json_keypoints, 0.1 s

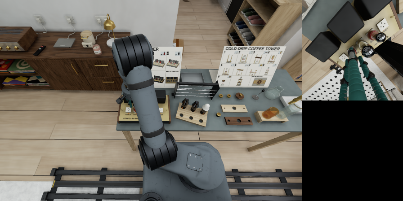R 415 270 122, 0 0 -100, 2 -100 0, 40. Base. Camera 10 170 829, 53 0 -85, 1 -100 0
{"arm": {"points": [415.0, 269.6, 242.4, 414.9, 299.7, 122.5, 416.1, 239.9, 122.4]}, "base": [0.0, 0.0, 0.000]}

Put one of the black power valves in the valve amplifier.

{"arm": {"points": [415.2, 268.7, 271.4, 414.9, 301.2, 151.4, 416.1, 236.4, 151.4]}, "base": [0.0, -0.2, 0.000]}
